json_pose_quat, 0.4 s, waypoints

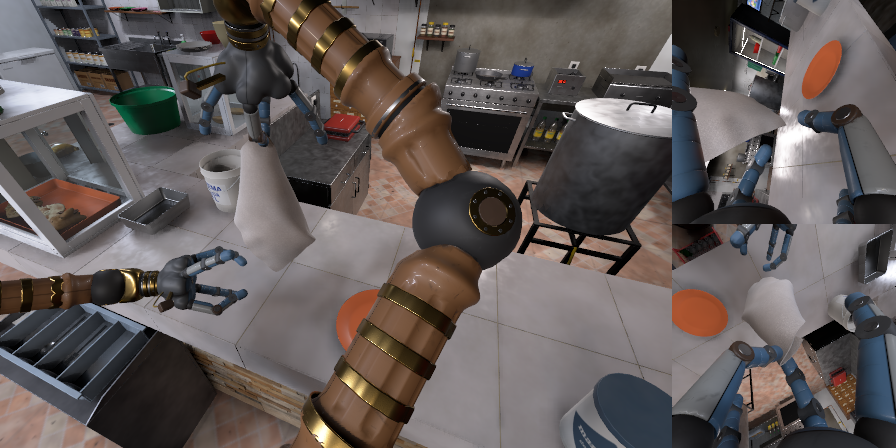R 671 -472 523, 33 -5 -94, 85 -41 33, 0, tips 0 -16 178, 116 0 177, 1 3 178, -116 0 177. L 632 -344 182, -17 -97 -17, -90 23 -37, 60, tips 0 40 179, 146 0 157, 0 -40 179, -146 0 158. Camera 88 -375 771, 70 -30 -65, -40 -92 -1
{"right": {"position": [0.671, -0.472, 0.523], "rotation": [0.114, 0.830, 0.531, 0.129], "gripper": 0.000, "thumb": [0.000, -0.016, 0.178], "index": [0.116, 0.000, 0.177], "middle": [0.001, 0.003, 0.178], "ring": [-0.116, 0.000, 0.177]}, "left": {"position": [0.632, -0.344, 0.182], "rotation": [0.405, 0.372, -0.670, 0.499], "gripper": 0.060, "thumb": [0.000, 0.040, 0.179], "index": [0.146, 0.000, 0.157], "middle": [0.000, -0.040, 0.179], "ring": [-0.146, 0.000, 0.158]}}

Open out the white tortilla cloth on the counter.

{"right": {"position": [0.670, -0.472, 0.524], "thumb": [0.000, -0.006, 0.172], "index": [0.116, 0.000, 0.176], "middle": [0.000, -0.014, 0.168]}}
